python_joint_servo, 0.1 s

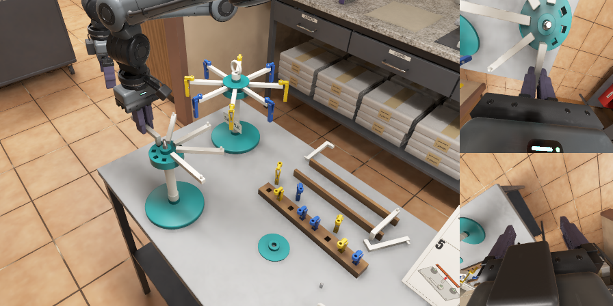R joints 29 -2 -4 75 -1 -98 5, 608 -210 1024, 9 0 -100, 0 -100 0, 94. L joints 86 12 -111 65 -68 5 76, 564 93 1038, 0 0 -100, 94 35 0, 11. Torso joints 698. Base. Camera 643 820 1594, -28 -68 -68, -92 39 0
right.servo_j([0.502, -0.027, -0.061, 1.300, -0.019, -1.710, 0.085])
right.gripper.move(0.094)
left.servo_j([1.497, 0.201, -1.932, 1.142, -1.193, 0.088, 1.324])
left.gripper.move(0.011)
torso.move(0.698)
base.move(0.000, 0.000, 0.000)

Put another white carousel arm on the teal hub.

left.servo_j([1.487, 0.196, -1.935, 1.129, -1.188, 0.088, 1.320])
left.gripper.move(0.000)
